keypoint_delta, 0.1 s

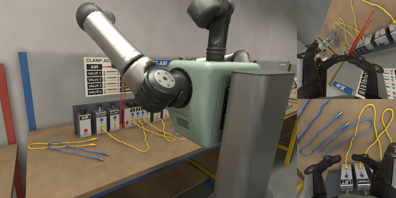R 282 349 1191, -4 100 6, -82 0 -57, 24, tips 0 -22 129, 23 101 130, 0 20 131, -23 101 131. L -139 80 1020, 49 84 22, -86 43 28, 0, tips 0 11 130, 23 -78 145, 0 -5 134, -23 -77 145. Base. Camera 527, 1 25 97, 100 -4 0

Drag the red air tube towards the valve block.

R500500499504499504496499498t500500500i500502499m500500500r500502499 L506511517502501493501501492t500489493i500500500m500519486r500500500 B500500500
